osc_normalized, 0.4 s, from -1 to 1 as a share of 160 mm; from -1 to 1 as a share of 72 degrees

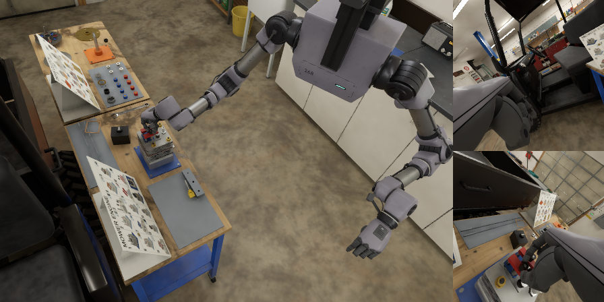R 427 -549 219, -1 0 -100, -5 -100 0, 6, tips 14 32 123, 22 62 125, 5 45 64, -12 42 57, -28 39 52. L 436 359 280, 32 -14 -94, -94 9 -34, 0, tips 21 -44 80, 20 -47 125, 5 -44 74, -11 -40 66, -27 -37 60. Base. Camera 1036 167 1256, -55 -30 -78, -57 81 9

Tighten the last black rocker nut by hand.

[0.003, -0.006, 0.000, -0.001, -0.002, 0.218, 0.77, 0.006, -0.016, 0.006, 0.001, 0.001, 0.006, 0.000, -0.002, 0.047, 0.000, -0.006, 0.031, 0.002, -0.014, 0.035, 0.000, 0.000, 0.000, 0.000, 0.000, 0.000, 1.00, 0.000, 0.000, 0.000, 0.000, 0.000, 0.000, 0.000, 0.000, 0.000, 0.000, 0.000, 0.000, 0.000, 0.000, 0.000, 0.000, 0.000, 0.000]
